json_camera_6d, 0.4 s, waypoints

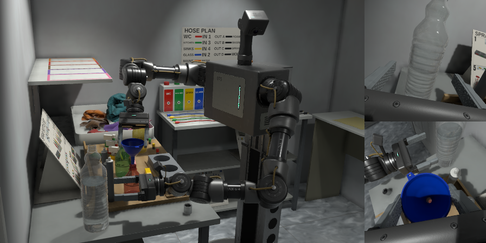R -184 84 1333, -1 92 -40, -100 -2 -3, 83. L -213 223 1182, -98 3 -19, -19 -29 94, 110. Base. Camera 695, 2 -96 -29
{"right": {"position": [-0.184, 0.084, 1.333], "rotation": [0.031, -0.395, -0.918, -1.000, -0.018, -0.026], "gripper": 0.083}, "left": {"position": [-0.213, 0.223, 1.182], "rotation": [0.022, -0.958, -0.286, -0.190, -0.285, 0.939], "gripper": 0.110}, "base": [0.000, 0.000, 0.000]}

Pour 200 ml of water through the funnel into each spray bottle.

{"right": {"position": [-0.185, 0.098, 1.337], "rotation": [0.023, -0.395, -0.918, -1.000, -0.022, -0.016], "gripper": 0.081}, "left": {"position": [-0.256, 0.233, 1.177], "rotation": [0.020, -0.958, -0.287, -0.191, -0.285, 0.939], "gripper": 0.110}, "base": [0.000, 0.000, -0.001]}
